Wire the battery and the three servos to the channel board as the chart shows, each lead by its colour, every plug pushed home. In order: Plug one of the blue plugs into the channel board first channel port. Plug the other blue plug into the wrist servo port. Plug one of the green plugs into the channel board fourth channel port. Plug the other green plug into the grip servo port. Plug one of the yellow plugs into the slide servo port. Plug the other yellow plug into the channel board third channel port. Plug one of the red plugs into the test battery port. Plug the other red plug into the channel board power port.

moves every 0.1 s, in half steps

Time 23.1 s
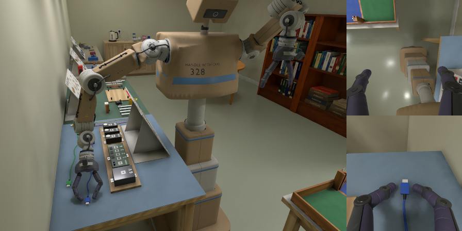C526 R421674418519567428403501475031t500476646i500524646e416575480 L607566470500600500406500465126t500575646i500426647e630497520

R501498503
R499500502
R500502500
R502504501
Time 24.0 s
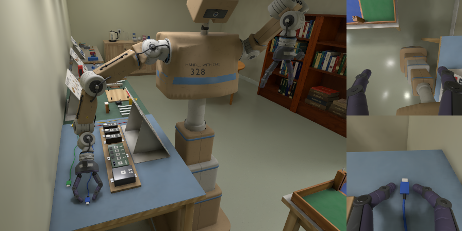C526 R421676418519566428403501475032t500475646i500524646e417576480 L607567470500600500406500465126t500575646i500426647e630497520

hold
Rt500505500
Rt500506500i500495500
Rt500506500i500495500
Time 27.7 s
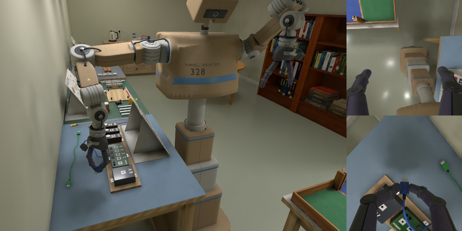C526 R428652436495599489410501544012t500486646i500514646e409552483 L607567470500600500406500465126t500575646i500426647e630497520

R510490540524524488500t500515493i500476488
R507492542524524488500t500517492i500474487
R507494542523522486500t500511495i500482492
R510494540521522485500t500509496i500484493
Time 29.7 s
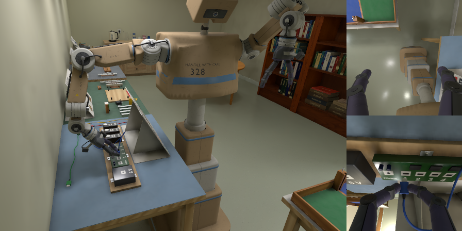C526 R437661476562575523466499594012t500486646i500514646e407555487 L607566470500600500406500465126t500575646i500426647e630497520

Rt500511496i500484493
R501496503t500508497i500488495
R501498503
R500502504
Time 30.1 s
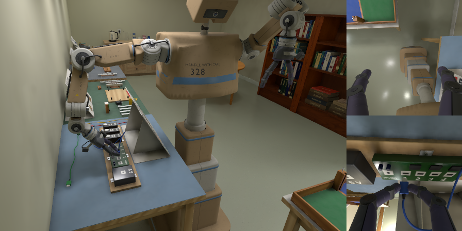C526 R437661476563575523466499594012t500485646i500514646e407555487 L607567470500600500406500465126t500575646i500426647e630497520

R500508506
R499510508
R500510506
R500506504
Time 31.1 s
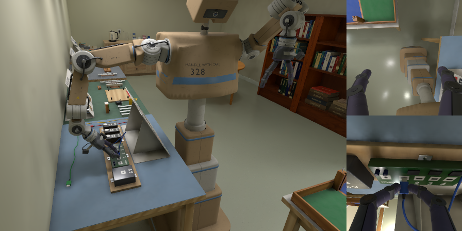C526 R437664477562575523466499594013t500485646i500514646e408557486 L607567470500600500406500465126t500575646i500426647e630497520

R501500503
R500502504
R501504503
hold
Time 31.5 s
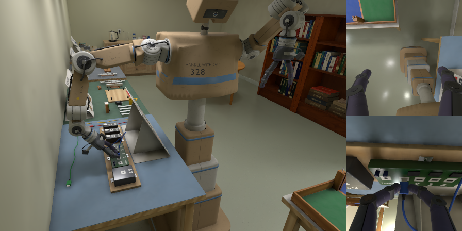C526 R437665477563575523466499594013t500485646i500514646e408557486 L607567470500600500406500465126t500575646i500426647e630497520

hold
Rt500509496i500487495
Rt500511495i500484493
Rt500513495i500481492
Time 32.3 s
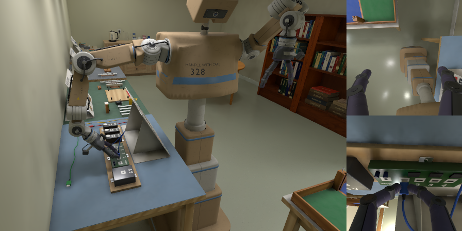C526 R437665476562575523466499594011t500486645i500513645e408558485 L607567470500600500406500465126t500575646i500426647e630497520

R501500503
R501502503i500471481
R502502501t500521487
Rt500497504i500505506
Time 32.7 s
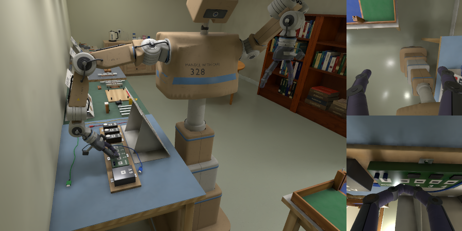C526 R437666476563575523466499594000t500494642i500504642e409558485 L607567470500600500406500465126t500575646i500426647e630497520

Ri500504505
Rt500499503i500503504
Rt500504500i500498501
Rt500510496i500487494
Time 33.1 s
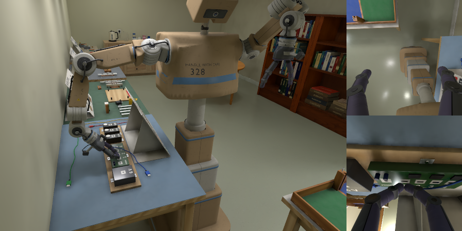C526 R437666476562575523466499594000t500492646i500507647e409558485 L607567470500600500406500465126t500575646i500426647e630497520

Rt500520489i500471483
R497492501499500502500t500524485i500466476
R486464488496508509500t500513491i500478486
R474438474493516517500t500493499i500503498
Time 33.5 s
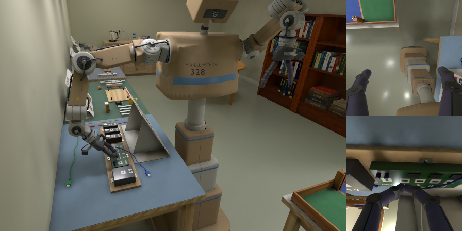C526 R435664475561576521468499595000t500495645i500505645e408556487 L607567470500600500406500465126t500575646i500426647e630497520

R481440473494522521500t500479501i500521501
R498458478494524521500t500478502i500523502
R513470477496526522500
R518476477496526522500e490484537
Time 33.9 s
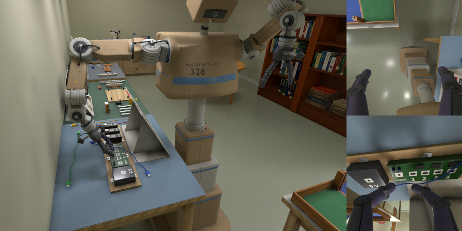C526 R433655469551586508484500599034t500473646i500524646e403546497 L607566470500600500406500465126t500575646i500426647e630497520

R521478474497526523500t500498500i500504500
R522480472498528521500
R523482475500530522500
R527484476501530520500
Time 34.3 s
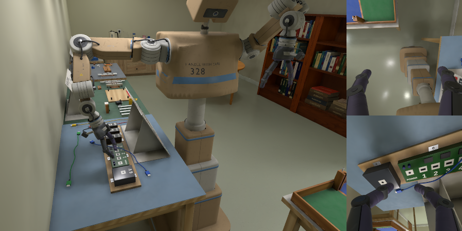C526 R437652463538593499504500600040t500471646i500528647e402545502 L607567470500600500406500465126t500575646i500426647e630496520

R531484476501530518500
R536486476501530518500
R540488475504530517500
R542492476504532517500
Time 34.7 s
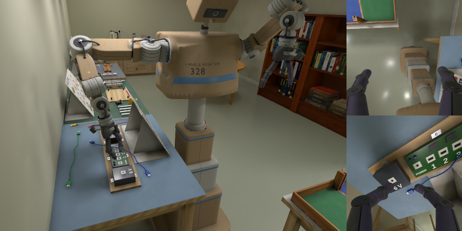C526 R443649458525597494526500597040t500471646i500528647e403546498 L607567470500600500406500465126t500575646i500426647e630496520

R548494476505532515500
R552494478504532512500
R545496484503526510500
R534498490501520507500
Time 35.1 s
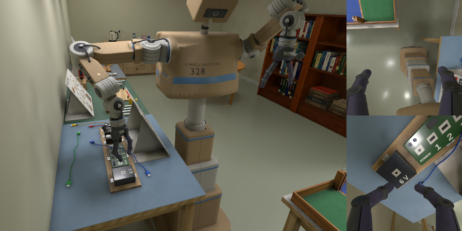C526 R452649452514599492546500589040t500471646i500528647e407550487 L607567470500600500406500465126t500575646i500426647e630496520

R520498497
R508496501501504503500
hold
hold
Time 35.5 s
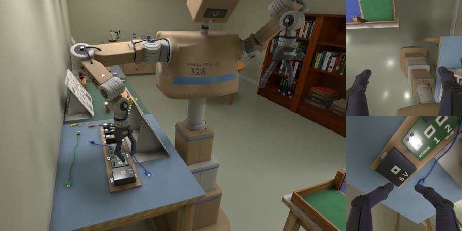C526 R454649452512599493550501587040t500471646i500528647e408551484 L607566470500600500406500465126t500575646i500426647e630496520

hold
Rt500493502i500507502
Rt500479504i500521504
Rt500465502i500536502
Rt500463498i500538498
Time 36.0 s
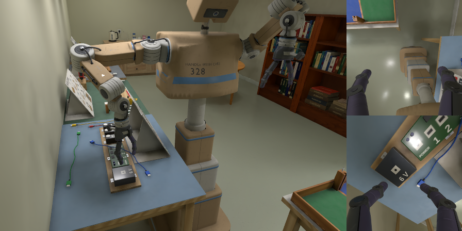C526 R454649452512599493550500587077t500452650i500546651e409551484 L607567470500600500406500465126t500575646i500426647e630496520

Rt500476497i500528496
Rt500486497
Rt500494498
hold
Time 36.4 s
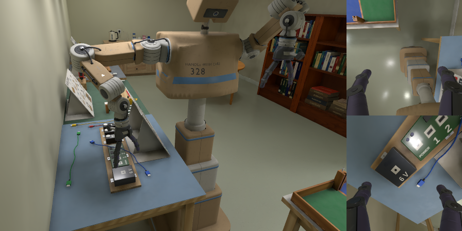C526 R454649452512599493550500587126t500426646i500573647e408551484 L607567470500600500406500465126t500575646i500426647e630496520

R502498501500502500500t500505500i500494500
R506498500502512501500t500513500i500488500
R511498500501526503500t500513500
R517500500503532503500t500510499i500490499
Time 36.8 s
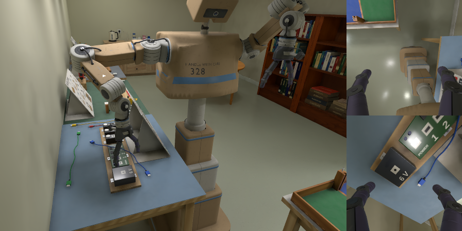C526 R455649451511599493557500582110t500436646i500563647e409552483 L607567470500600500406500465126t500575646i500426647e630496520

R521502502503534503500t500507500i500489500
R526504506505532504500t500505500i500489500
R531508508504532506500t500505500i500488500
R537512510505532504500t500506500i500489498
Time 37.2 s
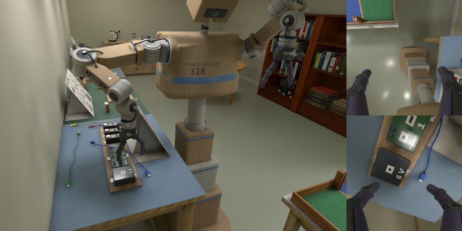C526 R460651452506600494575500566090t500444646i500551647e413555476 L607567470500600500406500465126t500575646i500426647e630496520

R540516514505532504500t500507500i500488494
R550528520507530505500t500508500i500488488
R559540524507526505500t500508499i500487486
R560554522507518505500t500508496i500489489
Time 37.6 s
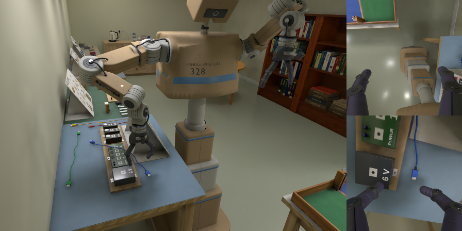C526 R469657455502600497587500549065t500453646i500535636e422561466 L607566470500600500406500465126t500575646i500426647e630496520

R556562520506512502500t500508492i500490494
R545552518t500509490i500492498
R531536514500502500500t500512488
R517518511t500510491
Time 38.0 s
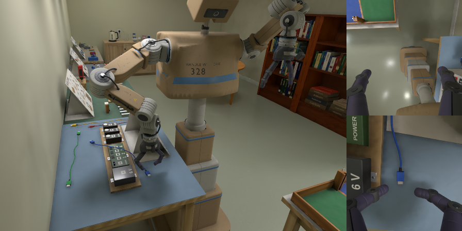C526 R478668458501600500590500545042t500465635i500524630e433570461 L607567470500600500406500465126t500575646i500426647e630496520

R507504505t500508494
R501498503500500500500t500505498
Rt500505500
Rt500495503i500498500
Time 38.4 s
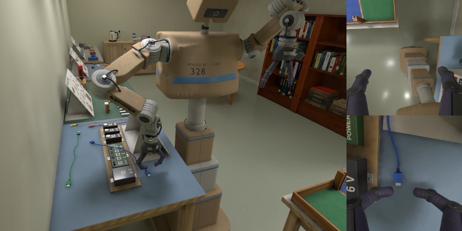C526 R479669459500600500590500544033t500474630i500523630e433571460 L607566470500600500406500465126t500575646i500426647e630496520

Rt500506500i500497500
R492502503t500503499i500497499
R483508504500498500500t500507498i500498500
R479514504t500501499i500497499
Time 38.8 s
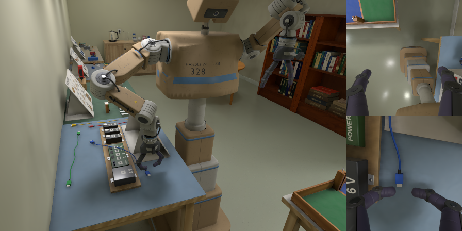C526 R477670459500600500589500545026t500477630i500520630e432571461 L607567470500600500406500465126t500575646i500426647e630496520

R483518504498498499500t500504498i500492497
R492522503t500499500i500498500
R497522501t500503499i500495499
R502518501t500500501i500504502
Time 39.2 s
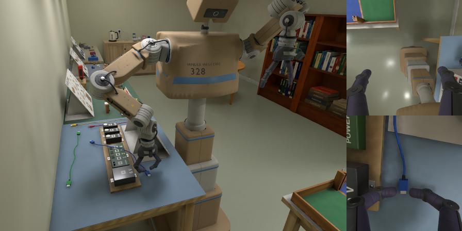C526 R475675459501600499589500546020t500479629i500516629e431573463 L607566470500600500406500465126t500575646i500426647e630496520

R503512503e509504493
hold
hold
R499496502
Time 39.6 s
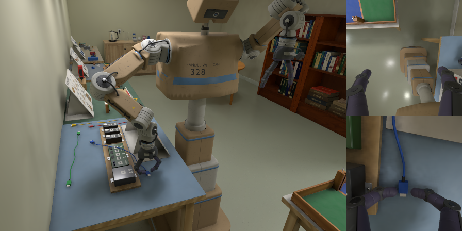C526 R475677459501600499589500546023t500480630i500519630e432573462 L607566470500600500406500465126t500575646i500426647e630497520

hold
hold
R500502504
R499504508
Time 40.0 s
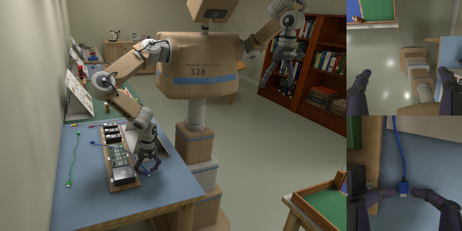C526 R475677459501600499589500546023t500480630i500519630e432573462 L607566470500600500406500465126t500575646i500426647e630497520

R499506508
R500508504
R501508503
R501504503
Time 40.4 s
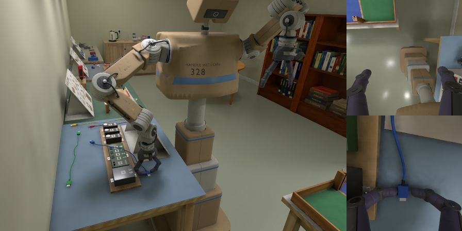C526 R475679460501600499589500546023t500480630i500519630e432575462 L607567470500600500406500465126t500575646i500426647e630497520

hold
R501500503
hold
Rt500499501
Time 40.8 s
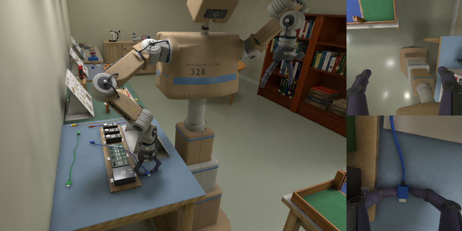C526 R475680460501600499589500546023t500480630i500519630e433575462 L607567470500600500406500465126t500575646i500426647e630497520

hold
Rt500505501i500496501
hold
Ri500495500
Rt500503500i500495500
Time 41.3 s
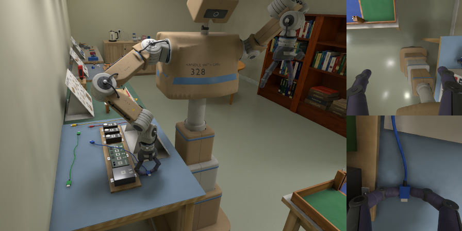C526 R475680460501600499589500546016t500484630i500517631e432575462 L607567470500600500406500465126t500575646i500426647e630497520

Rt500499499i500497499
Rt500502498i500494497
Rt500504497i500491495
Rt500505497
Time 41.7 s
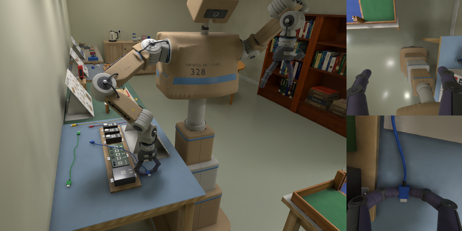C526 R475680460501600499589500546014t500484629i500514630e432575462 L607567470500600500406500465126t500575646i500426647e630497520

Rt500506497i500491496
hold
hold
R501488503
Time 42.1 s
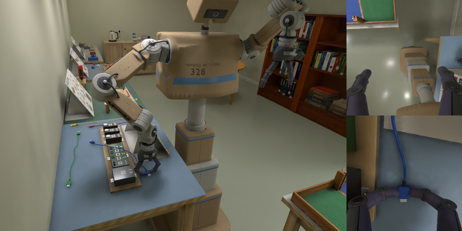C526 R475680460501600499589500546013t500484629i500514630e432575462 L607567470500600500406500465126t500575646i500426647e630497520

R501480503
R501476503
R501478503
R501484503
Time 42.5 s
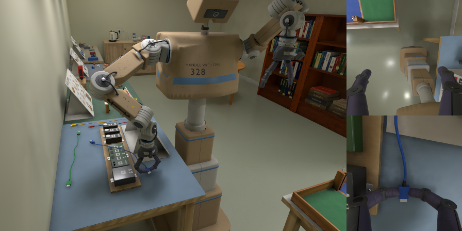C526 R475676460501600499589500546013t500484629i500514630e431573462 L607566470500600500406500465126t500575646i500426647e630497520

R502492501
hold
hold
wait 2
R500498504
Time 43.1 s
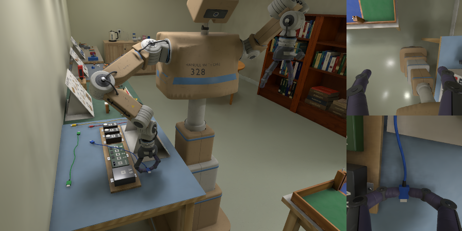C526 R475675460501600499589500546013t500484629i500514630e431573462 L607567470500600500406500465126t500575646i500426647e630497520

hold
hold
hold
R496462499
R490426492502504501500
